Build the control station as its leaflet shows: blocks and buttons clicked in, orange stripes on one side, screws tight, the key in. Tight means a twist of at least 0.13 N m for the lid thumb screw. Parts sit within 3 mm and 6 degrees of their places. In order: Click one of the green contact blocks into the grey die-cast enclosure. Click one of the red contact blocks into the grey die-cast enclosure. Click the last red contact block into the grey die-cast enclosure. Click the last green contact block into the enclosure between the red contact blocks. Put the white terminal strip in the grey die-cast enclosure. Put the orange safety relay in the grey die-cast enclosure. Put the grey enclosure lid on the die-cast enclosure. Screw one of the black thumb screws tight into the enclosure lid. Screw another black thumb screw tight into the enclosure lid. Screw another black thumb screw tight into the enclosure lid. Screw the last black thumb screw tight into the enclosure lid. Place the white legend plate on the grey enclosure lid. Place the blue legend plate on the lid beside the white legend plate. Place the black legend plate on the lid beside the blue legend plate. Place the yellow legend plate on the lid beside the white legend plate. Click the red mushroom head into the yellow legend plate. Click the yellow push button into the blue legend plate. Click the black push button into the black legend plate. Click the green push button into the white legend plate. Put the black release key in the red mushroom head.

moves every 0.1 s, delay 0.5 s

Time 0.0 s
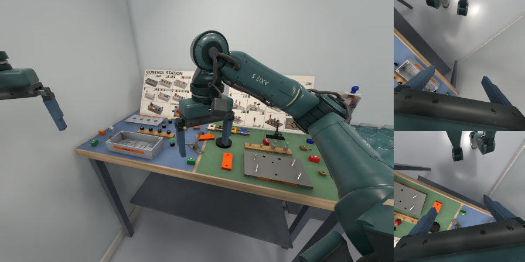C531 R507555324500600500409500459110e574533330 L408540318500600500409501459110e389516252 E476530

hold
R500498500 L500499500
R500494500e500494500 L500495500e500494500
R500489500e500488500 L500489500e500488500
R500484500e500483500 L500483500e500483500
R500480500e500480500 L500479500e500480500
R500475500e499477500 L500475500e501477501
R500473500e499476500 L500474500e501476501
R500475500e499477500 L500475500e501477500
R500478500e500478500 L500478500e501478500
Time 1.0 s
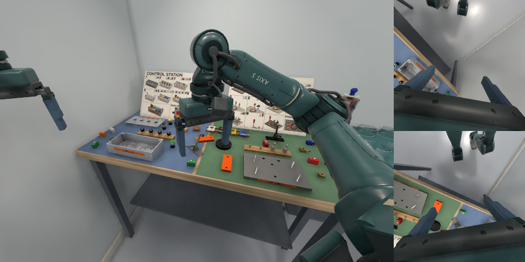C531 R507555324500600500409500458110e574534330 L408540318500600500409501459110e389517252 E476530

R500481500e500481500 L500481500e500481500
R500483500e500482500 L500482500e499482500
R500481500e500480500 L500481500e499480500
R500477500e500477500 L500477500e500477500
R500477500e500477500 L500477500e500477500
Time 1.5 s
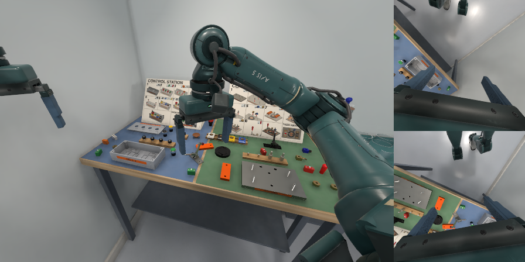C531 R507553324500600500409500459110e574534330 L408539318500600500409501459110e390516252 E476530

R500478500e500478500 L500478500e500478500
R500480500e500479500 L500480500e500479500
R500480500e500480500 L500480500e500480500
R500479500e500479500 L500479500e500479500
R500479500e500479500 L500479500e500479500
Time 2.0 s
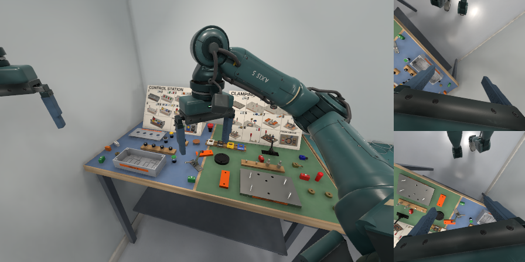C531 R507554324500600500409500459110e574533330 L408539318500600500409500459110e390515252 E476530

R500479500e500479500 L500479500e500479500
R500480500e500480500 L500480500e500479500
R500481500e500480500 L500481500e500480500
R500485500e501482500 L500484500e499482499
R500490500e501486500 L500489500e498487499
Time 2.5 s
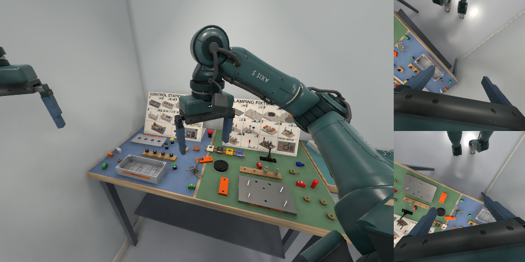C531 R507554324500600500409500459110e574534330 L408539318500600500409500459110e390516252 E476530

R500495500 Le498494500
hold
hold
hold
hold
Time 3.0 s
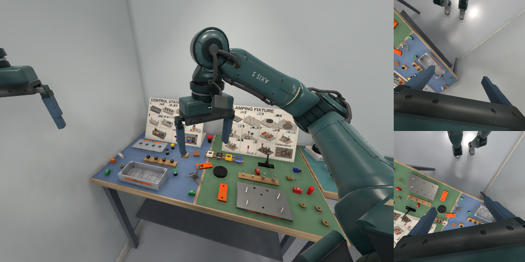C531 R507555324500600500409500458110e574534330 L408540318500600500409501459110e390516252 E476530

B501500498
B506501491
B514501479
B523502466
B531502455
B538503445
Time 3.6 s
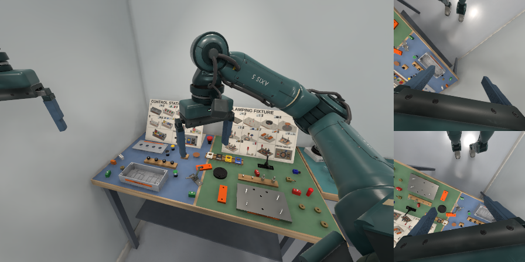C531 R507556324500600500409500458110e574533330 L408541318500600500409500459110e389516252 E476530

B543503437
B547503430
B550502426
B552502423
B551502424
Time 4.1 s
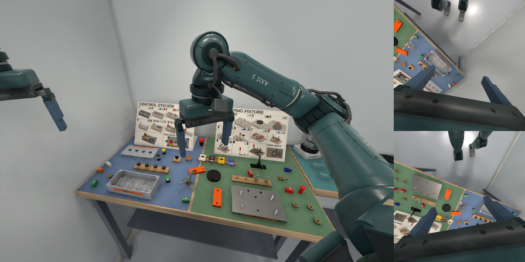C530 R507556324500600500409500458110e574533330 L408541318500600501409501459110e389516252 E476530

B550502426
B547502431
B543502437
B537502445
B530502454
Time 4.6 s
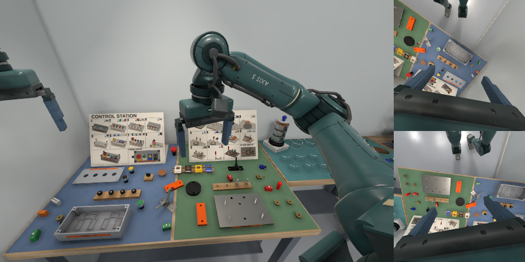C531 R507556324500600500409500459110e574533330 L408541318500600500409501459110e389516252 E476530

B522502465
B514501478
B506501491
hold
hold
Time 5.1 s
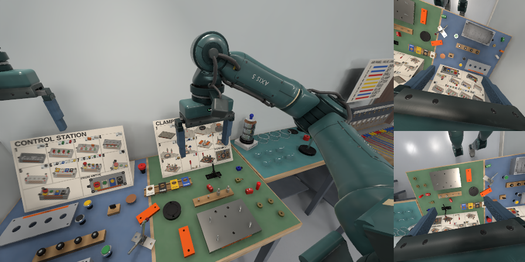C531 R507556324500600500409500458110e574533329 L408541318500600500409500459110e389516252 E476530

hold
hold
hold
hold
hold
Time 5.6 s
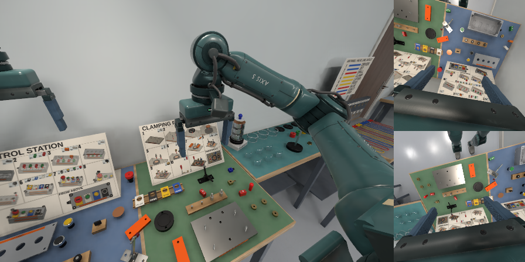C531 R507556324500600500409500458110e574533329 L408541318500600500409500459110e389516252 E476530

E507506
E529524
E558548
E581566
E584569
E564553
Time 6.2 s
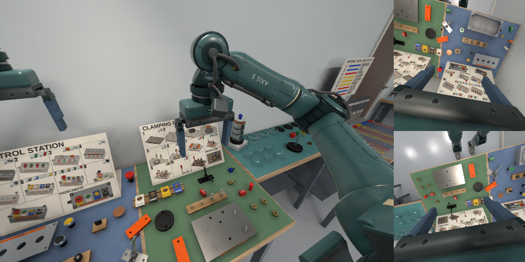C531 R507556324500600500409500458110e574533330 L408541318500600500409501459110e389516252 E476530

hold
hold
hold
hold
hold
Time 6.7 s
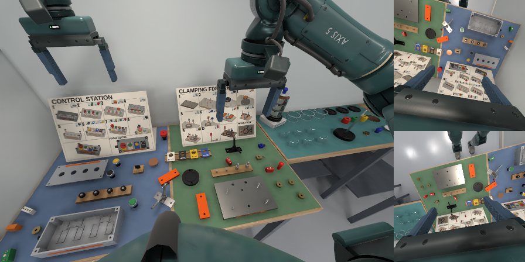C544 R534550321500600500401500486110e600528307 L438536344500600500401501487110e401511286 E493544

hold
L500500500500500500460
L502498497500498500460
L504498493500495500460e498493496
L507507487500492500460e492491491
L510520480500489500460e486495489
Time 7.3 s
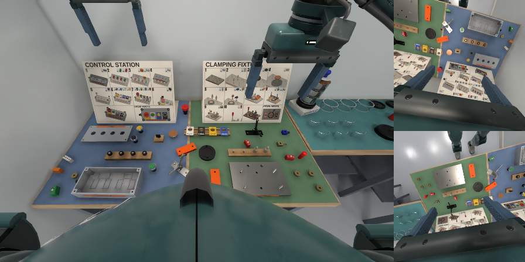C550 R546548318500600500400500499110e609526296 L453534353500600500400500499110e409509300 E500550

L511534475500485500460e483502490
L513543471500481500465
L517548469500477499500
L520550468500473499500
L520551468499471500500
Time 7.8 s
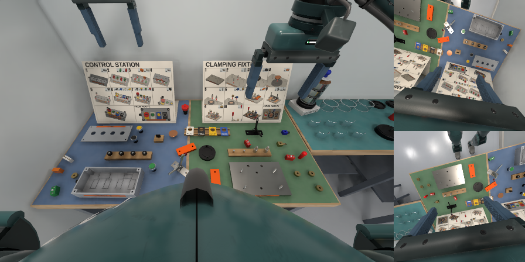C550 R546548318500600500400500499110e609526296 L455534350500600500400500492078e407507298 E500550

L520551466499469500500
L519551466500468499500
L519551465500468499500
L518551466500468500500
L519553466500468500500
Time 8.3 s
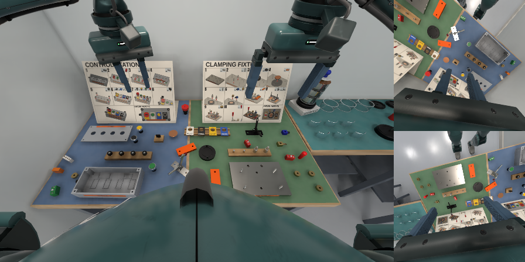C550 R546548318500600500400500499110e609526296 L463557334500600501410501456034e400512295 E500550

L520554467500470499500
L519552470500472499500
L517546472500476500500
L514541474500479500500
L512535477500483499500
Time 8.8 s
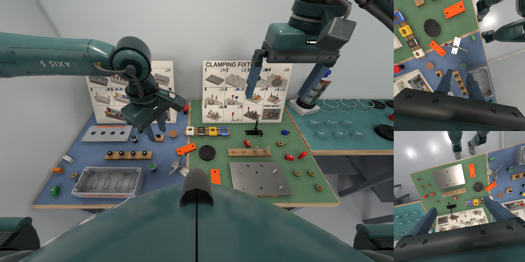C550 R546548318500600500400500499110e609526296 L473585315500600501450500414034e401520299 E500550

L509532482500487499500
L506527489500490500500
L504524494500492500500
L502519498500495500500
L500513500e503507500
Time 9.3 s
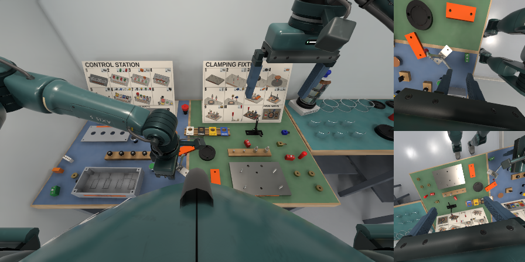C550 R546548318500600500400500499110e609526296 L483612299499600500496500400034e412535307 E500550

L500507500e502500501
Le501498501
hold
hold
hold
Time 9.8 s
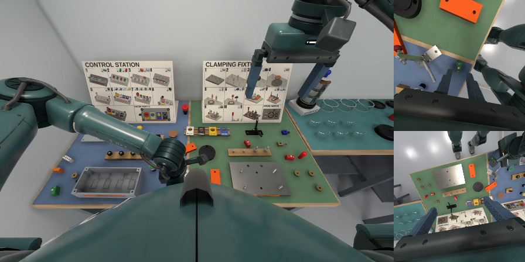C550 R546548318500600500400500499110e609526296 L486626293500600500514500401034e417546308 E500550

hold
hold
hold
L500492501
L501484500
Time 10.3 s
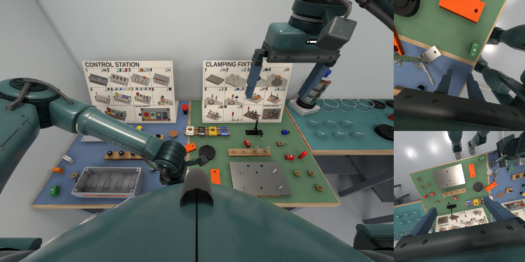C550 R546548318500600500400500499110e609526296 L486628293500600500514500401034e418546308 E500550

L511480497
L522482494
L530491492500499500500
L534501492
L525512494
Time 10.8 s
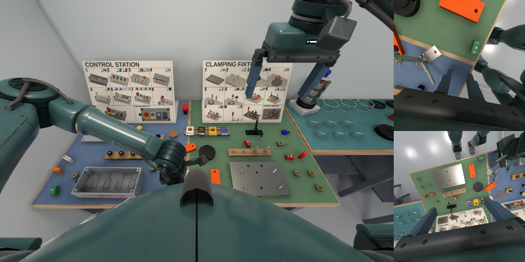C550 R546548318500600500400500499110e609526296 L486627294500600500514500401034e418545308 E500550

L514517496
L505517498
L501514500
L500508500
hold
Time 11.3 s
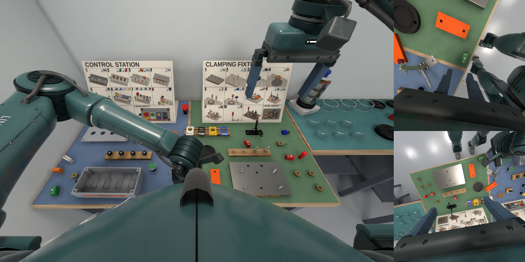C550 R546548318500600500400500499110e609526296 L496620291500600500515500401034e429544312 E500550

L500500500
hold
hold
hold
hold
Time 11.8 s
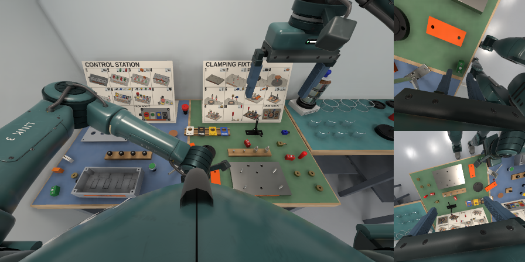C550 R546548318500600500400500499110e609526296 L502628290500600500515500401034e434550312 E500550

L503506500
L505512499500501500500
L504516499
L501518500
L500516500
L500512500
L500506500
hold
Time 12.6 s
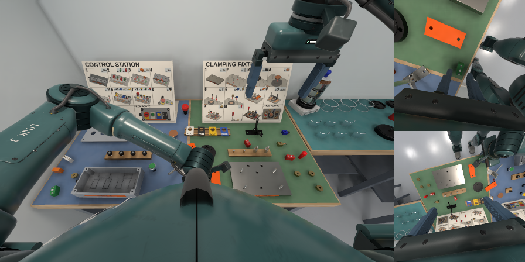C550 R546548318500600500400500499110e609526296 L503630289500600500514500401034e435551312 E500550

hold
L500500500500500500466
hold
hold
hold
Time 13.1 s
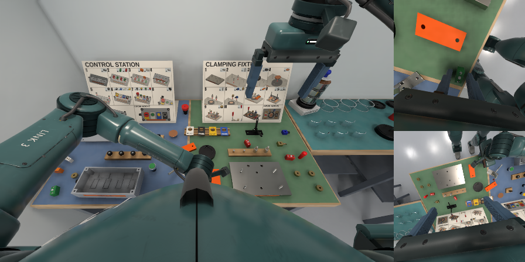C550 R546548318500600500400500499110e609526296 L503637290500600500514500401034e436556311 E500550

hold
hold
hold
hold
L500492499
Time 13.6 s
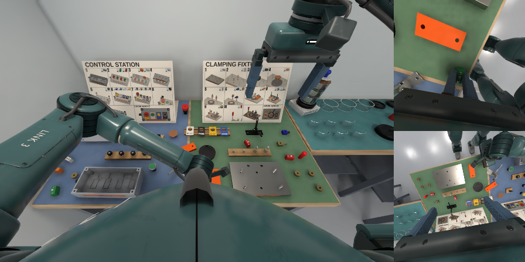C550 R546548318500600500400500499110e609526296 L503637289500600500514500401016e436556311 E500550

L500483499
L499475500500496500500e496482504
L495469501500491500500e492481503
L485466503500484500500e480482500
L473469505500478500500e467484496
L458479509500472500500e452487489
L446489513500467501500e439490481
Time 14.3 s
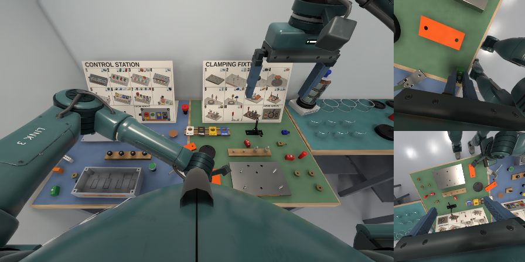C550 R546548318500600500400500499110e609526296 L503633289500600500514500401015e436554311 E500550

L442496513499464500500e435493472
L443500511499463500500e440495466
L444500510500464501500
L445500510500466501500
L450500509500470501500
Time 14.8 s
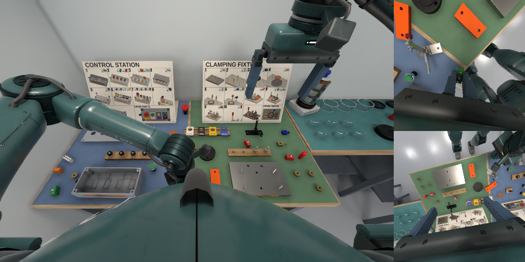C550 R546549318500600500400500499110e609526296 L489618292500600501552501414015e421545310 E500550

L457500507500475501500
L463501506500480501500
L467503506500484500500
L473507504500488500500
L480511503500491501500
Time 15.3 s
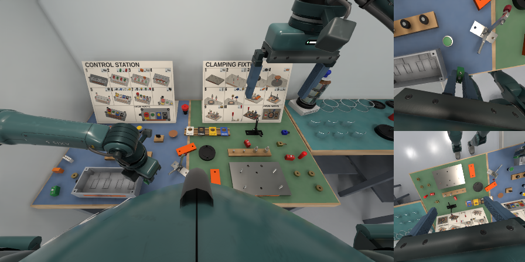C550 R546548318500600500400500499110e609526296 L458618298500600500594500465015e389542290 E500550

L489513501500495501500
L497511500e500500501
L500507500
hold
hold
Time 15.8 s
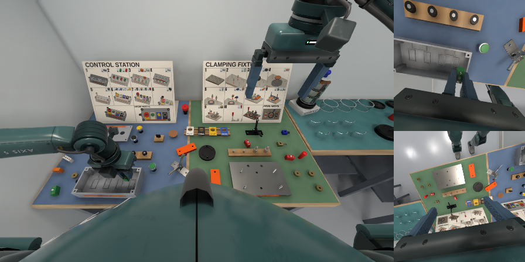C550 R546548318500600500400500499110e609526296 L442619300500600500600500494015e376541272 E500550

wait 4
L499507499
L499515498
L499521498
L500522499
L500518500
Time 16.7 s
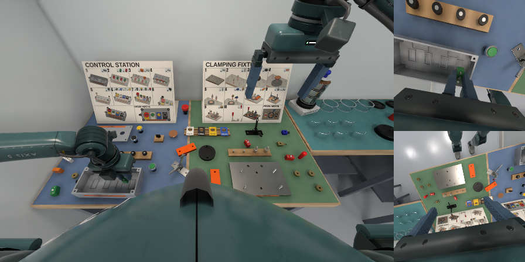C550 R546549318500600500400500499110e609526296 L439624301499600500600501499015e376541271 E500550

L500513501
L500508501
L500505501
L500505500
L500505500
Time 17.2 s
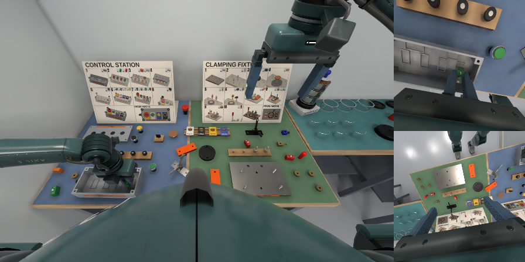C550 R546549318500600500400500499110e609526296 L439632300499600500600501499015e377545272 E500550

L499506500
L499508500500499500500
hold
hold
L500506500
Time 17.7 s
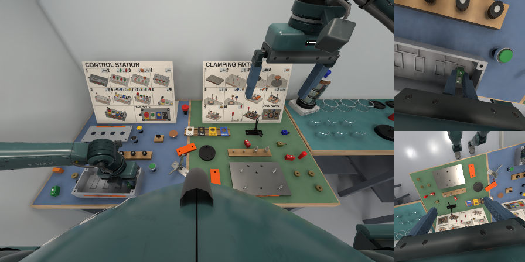C550 R546549318500600500400500499110e609526296 L439636300499600500600501499015e378547273 E500550

L500505500
hold
L500504500
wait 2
L500500500500500500500
hold
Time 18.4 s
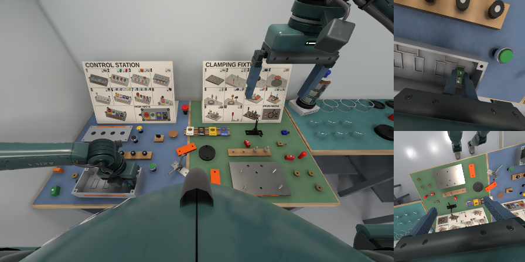C550 R546549318500600500400500499110e609526296 L439636301499600500600501499015e378547274 E500550

hold
hold
L500500501500500500519
hold
hold
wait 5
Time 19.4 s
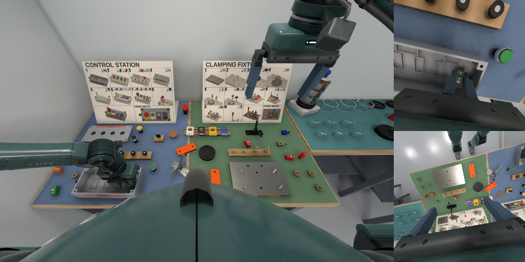C550 R546548318500600500400500499110e609526296 L439636300499600500600501499015e378547273 E500550

L500498499
L500493498
L500486499
L501477500500499500500
L502470505500498500500
L507468516500495500500
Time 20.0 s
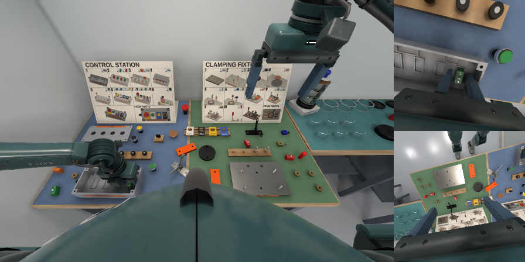C550 R546548318500600500400500499110e609526296 L439636301499600500600501499034e378547273 E500550

L513470528500491500500
L518475540499488500500e517490530
L520480546499487500500
L521483547500487500500
L519486544501488500500
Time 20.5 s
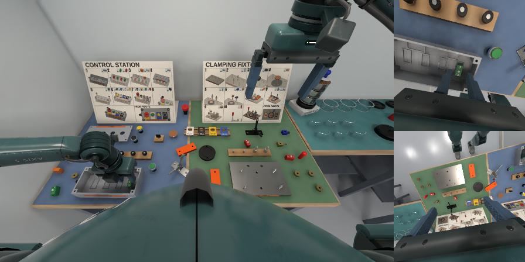C550 R546549318500600500400500499110e609526296 L439627301499600500600501500034e376543271 E500550

L515488539501490500500
L513490534500491500500
L511494530500493500500
L509498524501495500500
L507504516501497500500
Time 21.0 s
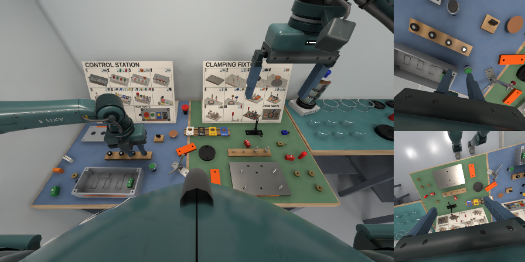C550 R546549318500600500400500499110e609526296 L448614322500600499598501521034e385539286 E500550

L505506509500498500500
L502505504
hold
hold
hold
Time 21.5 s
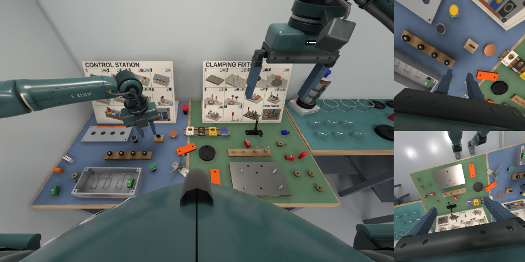C550 R546549318500600500400500499110e609526296 L455609340499600499593501536034e396539296 E500550

hold
B500497499
B501493497
B502488494
B502484492
B502480491
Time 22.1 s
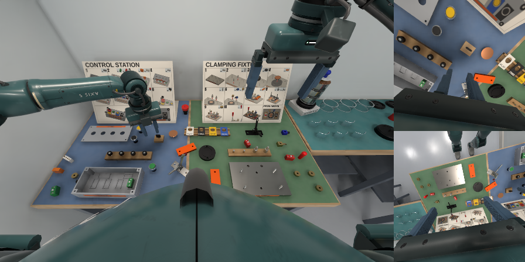C550 R546549318500600500400500499110e609526296 L456611342499600499593501538034e398540298 E500550

B502477490
B503474488
B503471487
B503468485
B504466484
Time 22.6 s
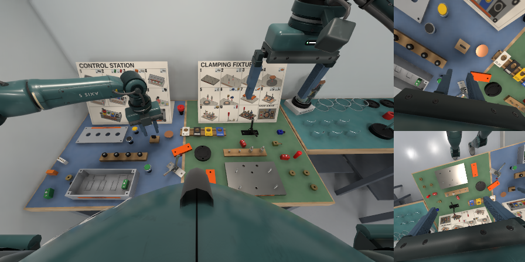C550 R546549318500600500400500499110e610526296 L456611342500600499593501538034e398540298 E500550

B504465484
B504463483
B504462482
B504461482
B504462483
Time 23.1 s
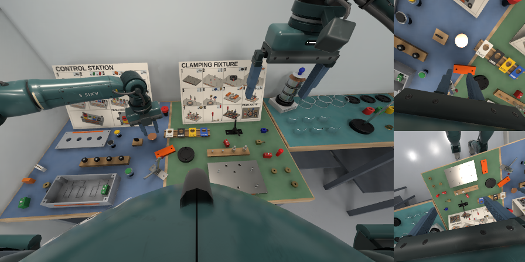C550 R546549318500600500400500499110e612526295 L456611342499600499593501538034e400540298 E500550

B504463483
B504464484
B503466484
B503467485
B503470486
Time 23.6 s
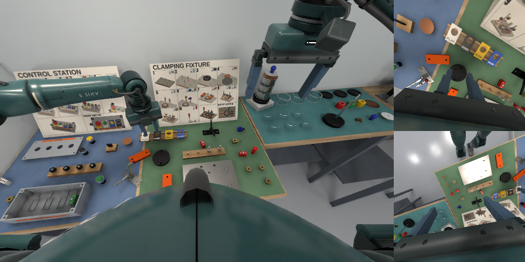C550 R546549318500600500400500499110e609526296 L456611342499600499593501538034e398540298 E500550

B503473488
B503476489
B503479490
B502483492
B501487494
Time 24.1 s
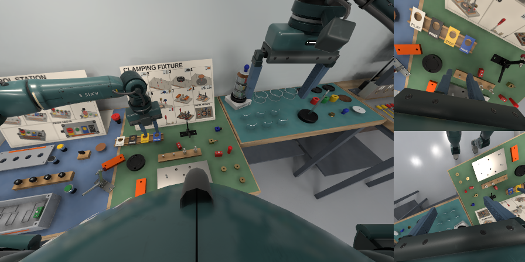C550 R546549318500600500400500499110e609526296 L456611342499600499593501538034e398540298 E500550

B501491496
B501495498
hold
hold
hold
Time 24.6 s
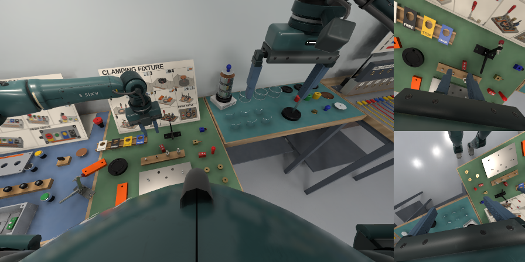C550 R546549318500600500400500499110e609526296 L456611342499600499593501538034e397540298 E500550

hold
hold
L500507500
L500515499
L501525499500501500500
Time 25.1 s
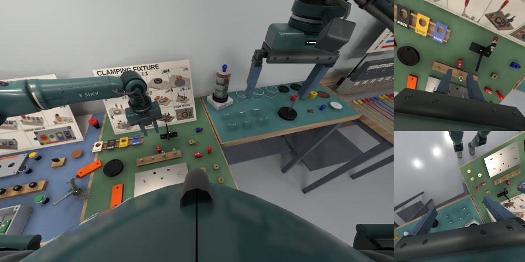C550 R546549318500600500400500499110e609526296 L456611342499600499593501538034e398540298 E500550

L503530499
L503530499500501500500
L503525498500501500500
L501520498
L500514499
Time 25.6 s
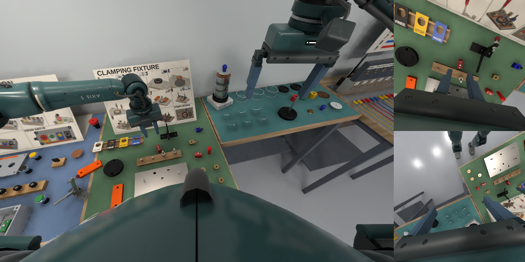C550 R546549318500600500400500499110e609526296 L456613342499600499593501538034e398542298 E500550

L500507500
hold
L500500500
hold
hold
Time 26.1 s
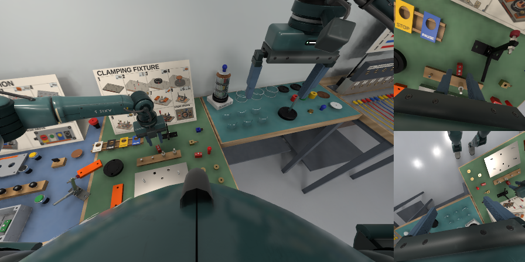C550 R546549318500600500400500499110e609526296 L457627341499600499593501536034e401548299 E500550

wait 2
L501505498500494500500
L502510496500489500500
L501514496500490500500
L500516498500495500500
L500515499500498500500
L501511500
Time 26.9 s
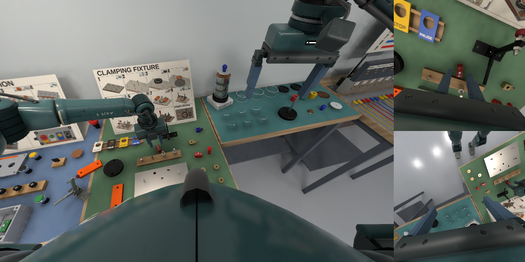C550 R546549318500600500400500499110e609526296 L457630341499600499593501536034e401549299 E500550

L500505501
L500502501
hold
hold
L500500499500500500466
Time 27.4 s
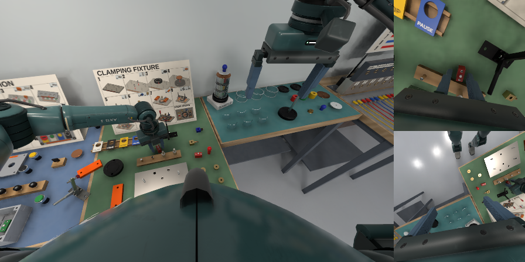C550 R546549318500600500400500499110e609526296 L458637340499600499588501548034e402553299 E500550

hold
L500500500
hold
hold
hold
hold
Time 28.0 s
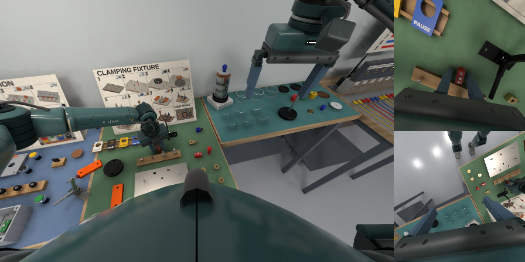C550 R546549318500600500400500499110e609526296 L458639340499600499588501548033e403554299 E500550

hold
L500493501
L500484501
L498474500
L496468497500501500500e489481497
L486466488e481480490
L476469478500501500500e470481479
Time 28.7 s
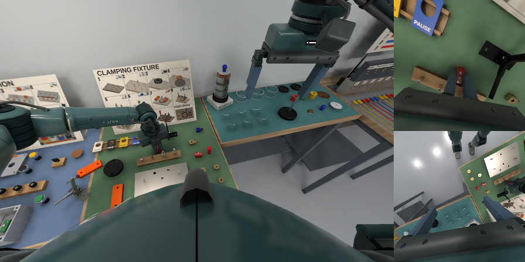C550 R546549318500600500400500499110e609526296 L458639340499600499588501548015e403554299 E500550

L465478468500502500500
L458489462499503500500
L454497458499503500500
L453500456499503500500
L451500455499503500500
